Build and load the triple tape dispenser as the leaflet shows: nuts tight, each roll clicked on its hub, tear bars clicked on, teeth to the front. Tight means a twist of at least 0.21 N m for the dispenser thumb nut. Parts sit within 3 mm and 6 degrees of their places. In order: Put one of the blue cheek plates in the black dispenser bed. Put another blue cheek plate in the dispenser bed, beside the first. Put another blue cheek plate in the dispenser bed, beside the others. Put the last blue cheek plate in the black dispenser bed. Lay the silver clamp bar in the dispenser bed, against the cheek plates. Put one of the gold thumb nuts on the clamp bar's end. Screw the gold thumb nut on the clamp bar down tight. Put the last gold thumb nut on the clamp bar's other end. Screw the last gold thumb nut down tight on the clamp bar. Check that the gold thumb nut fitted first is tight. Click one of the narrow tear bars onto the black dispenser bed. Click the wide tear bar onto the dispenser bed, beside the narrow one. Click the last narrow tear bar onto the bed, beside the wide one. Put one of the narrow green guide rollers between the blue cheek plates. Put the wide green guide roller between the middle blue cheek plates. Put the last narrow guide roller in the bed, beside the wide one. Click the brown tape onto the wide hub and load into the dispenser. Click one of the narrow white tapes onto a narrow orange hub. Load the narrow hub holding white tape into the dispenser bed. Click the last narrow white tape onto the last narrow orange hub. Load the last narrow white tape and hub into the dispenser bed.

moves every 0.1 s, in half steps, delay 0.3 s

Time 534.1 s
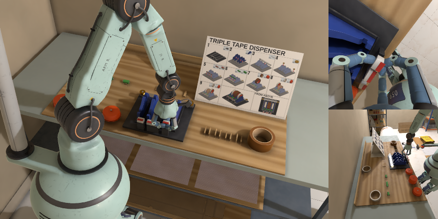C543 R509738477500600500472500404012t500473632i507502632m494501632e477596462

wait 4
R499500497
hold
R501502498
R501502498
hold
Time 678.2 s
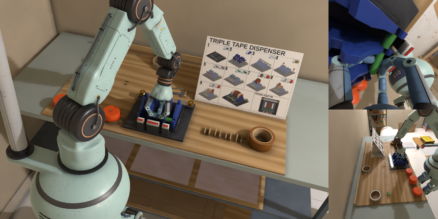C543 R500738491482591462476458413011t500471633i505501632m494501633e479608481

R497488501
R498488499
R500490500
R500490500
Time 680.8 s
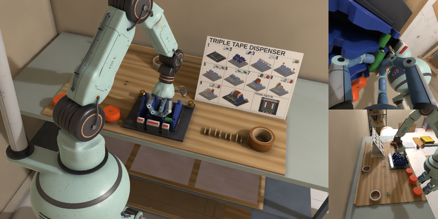C543 R501735491482590462476458413011t500471633i505500632m494501633e478607479

R500498500t500499500i494500497m506499496
hold
Ri493500496m507499496
Rt500501500i493499496m508499495
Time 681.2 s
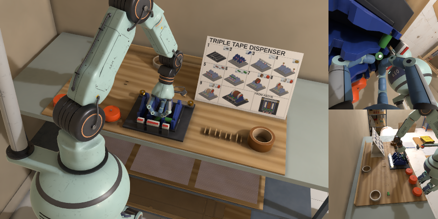C543 R501736491482590462476458413011t500472633i505499632m494500633e479607480

hold
hold
hold
hold
hold
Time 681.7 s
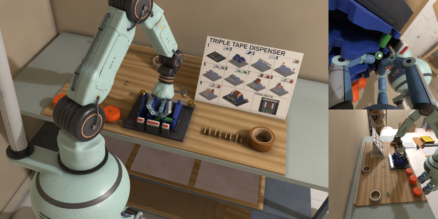C543 R501735491482590462476458413011t500472633i505499632m494500633e478607480

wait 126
R500492500
R500486500
R500484500
R498484499
R496482501t500499500i500503498m501503498
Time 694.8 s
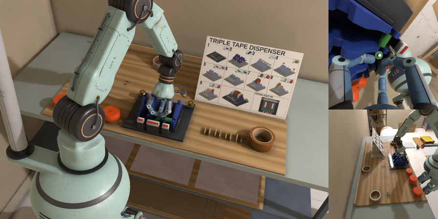C543 R501735491482590462476458413011t500472633i505499632m494500633e478606479

R493482502t500498500i513511501m488510500
R493482502t500496501i518514500m481514500
R493484502i520514501m480513501
R493490502
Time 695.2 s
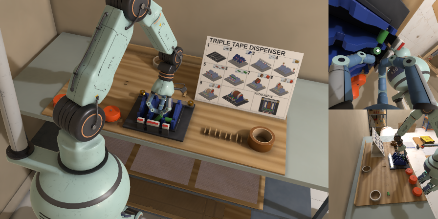C543 R501731491482591462476458413011t500472633i505500632m494501632e476604477

hold
hold
Rt500500499
hold
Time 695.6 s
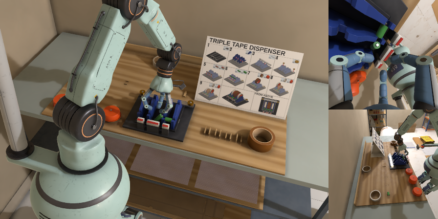C543 R499728491482591462475458413044t500468634i524514632m475515633e474602476

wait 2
R501482504
R501466509
R502462513494494498500
R504468520488488498500
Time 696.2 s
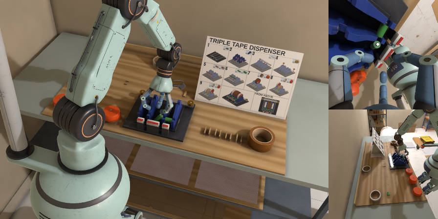C543 R499728491482590462476458413048t500468633i527516633m473516633e474602476

R505472527482482496500
R506474532478478497500
R506478532478476497500
R508482532478474497500
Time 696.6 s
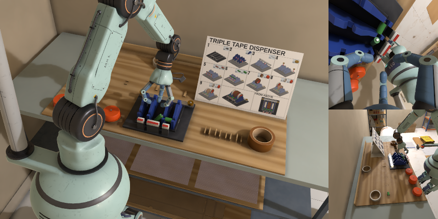C543 R500720494484589457479455413048t500468633i527516633m473516633e472601475

R507486530479474495500
R505488529477476494500
R503488528477476494500
R503488528478476497500
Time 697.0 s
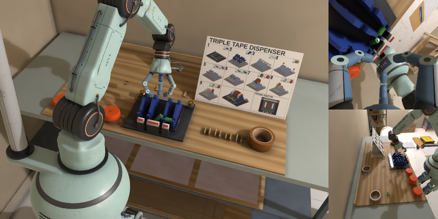C543 R502715501496581442493441419048t500468633i527516633m473516633e470605483

R503490522484482497500
R502494513488488498500
hold
R499500502498498499500
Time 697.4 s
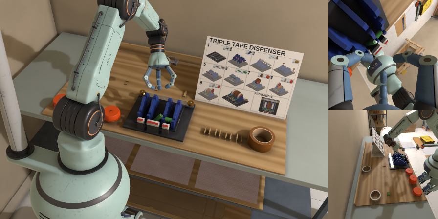C543 R503711507511570429504429430048t500468633i527516633m473516633e468612491

hold
R500500500
Ri501500500
Rt500495505i506503505m495503505
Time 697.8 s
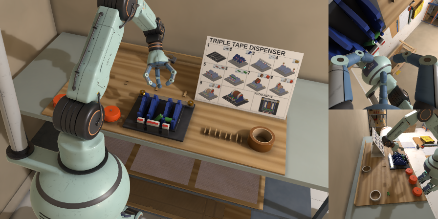C543 R503710508515566426507425434048t500468633i527516633m473516633e467614493

Rt500481512i519511513m481510513
Rt500463515i529517515m470517515
Rt500462509i534519509m466519509
Rt500470502
Rt500483498i516509498m484509498
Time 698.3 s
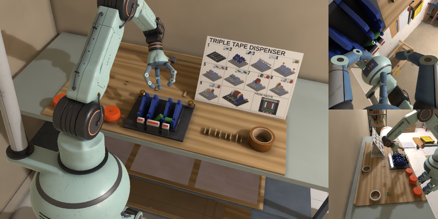C543 R503710508516566426507425434072t500457642i538522642m462522642e467614493

Ri508505499
hold
hold
R500500500493470533500t500506500i494497500m505497500
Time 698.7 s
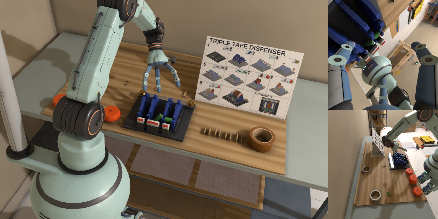C543 R503710509515566426507425434142t500420647i568539647m432539647e467614493

R500500500485440567500t500515500i489494500m511494500
R500500500483430579500t500513500
R500500500483428579500t500510500i491495500m510495500
R501500498483428579500t500505500i491494500m510494500
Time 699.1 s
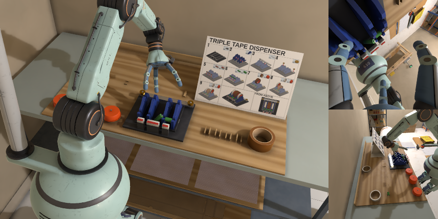C543 R503711509516566426530426440142t500421647i568539647m432539647e467614493

R501500498483428581500t500504500i490494500m510494500
R500500500481430578500t500504500i491494500m510494500
R500500500481428578500t500506500i491495500m510494500
R500500500483430579500t500507500i490495500m510494500
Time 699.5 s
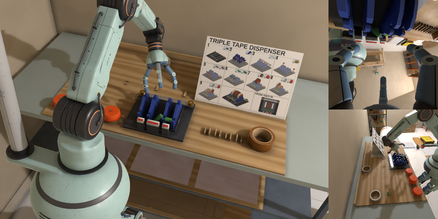C543 R503711509516566427589459482113t500435647i556532647m445532647e467613493

R500500500483430581500t500508500i490495500m510494500
R500500500481428578500t500509500i490494500m510494500
R500502500481428578500t500509500i490494500m510494500
R500500500483430579500t500509500i490494500m511494500
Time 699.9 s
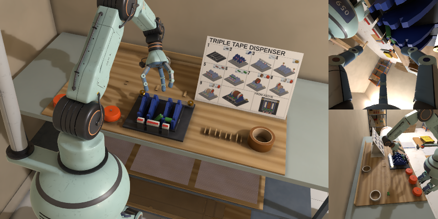C543 R503711509516566427592518535091t500442647i545526647m457525647e467613493

R500500500483430579500t500510500i489494500m510494500
R500500500483428581500t500512500i495497500m505497500
R500500500481428578500t500512500i495497500m504498500
R502500501481428578500t500512500i496498500
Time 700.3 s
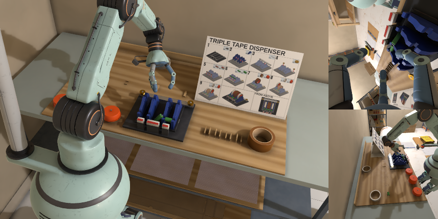C543 R503711509516566427535566567066t500452647i534519647m468518647e467613493

R499500502481428578500t500502499i494496498m506497498
R499500502483428581500t500504500i498499500m501500500
R500500500483430581500t500503499i496498499m503498499
R500500500481430578500t500508498i493496498m506496498
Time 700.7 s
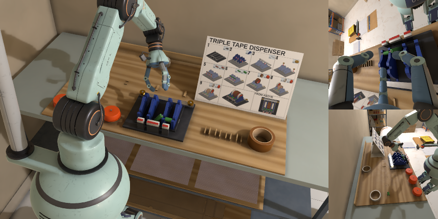C543 R502711509516566427456571555048t500467647i527516647m473515647e467613493

R500500500482428576500t500501500i499499500m500499500
R500500500483428579500t500500501i503501501m497502501
R500500500483430579500
R501500498483430579500m497502501
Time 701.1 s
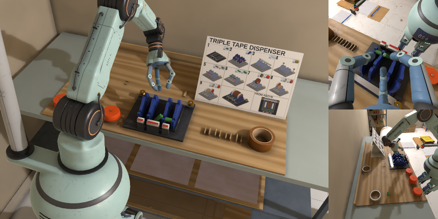C543 R502711508516566426405531507037t500471645i521513645m478512645e467614493

R501500498483430579500
R500500500483428581500i501501500
R500500500483432573500
R500500500491458545500
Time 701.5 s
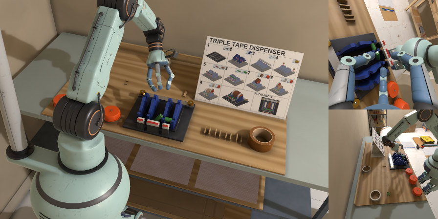C543 R503710508515566427415471456043t500470647i525514647m474515647e467614493

R500500500497486516500
R500500500
hold
R498502499
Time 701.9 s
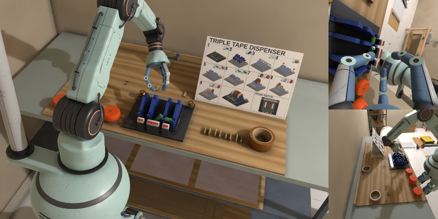C543 R503710508516566427457438435044t500470647i526515647m474515647e467613493

R498510493500500500500
R498520487
R498530480499498502500
R499538478501498504500
R498542476501498504500
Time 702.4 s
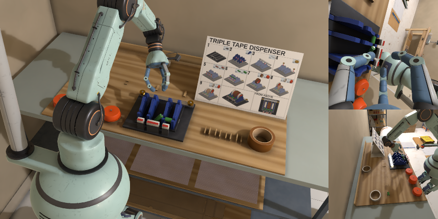C543 R503711508516566427457438435044t500470647i526515647m474515647e467614493

R498542476499498502500
R496542473499498502500
R498540476501498503500
R498530482501498503500
